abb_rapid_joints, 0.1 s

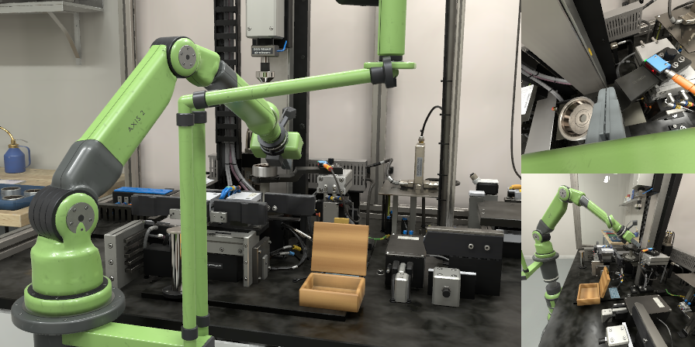R joints 23 39 83 73 21 85, 630 -190 204, 83 -2 -56, -3 -100 0, 0. Camera -766 -545 432, 94 29 -17, 29 -96 0
MoveAbsJ [23.0,39.2,82.9,72.6,20.9,84.9], vmax, fine, tool0;
g_MoveTo 0.0;

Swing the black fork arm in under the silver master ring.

MoveAbsJ [24.0,34.4,85.1,65.3,22.6,91.1], vmax, fine, tool0;
g_MoveTo 40.0;
